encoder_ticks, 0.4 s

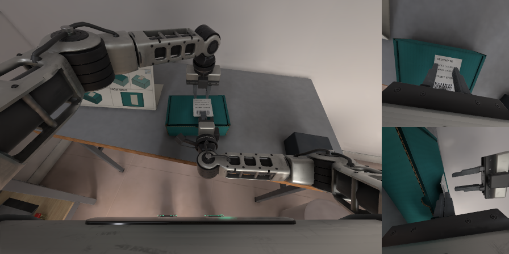R joints 34 25 -89 109 -45 -85 4, 445 -48 104, 98 0 -18, 18 0 98, 0. L joints 84 -2 -96 55 85 -79 56, 529 -43 130, 8 -1 -100, -5 -100 0, 36. Torso joints 460. Base. Head 0 56. Camera 111 0 521, 56 0 -83, 0 -100 0
2439,2336,1034,3284,1537,1083,2095,0,3005,2020,950,2675,3015,1150,2683,36,460,0,0,2048,2047,2686

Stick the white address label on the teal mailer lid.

2438,2335,1053,3303,1599,1083,2063,2,2973,1984,949,2604,3011,1160,2679,36,460,0,0,2048,2047,2686
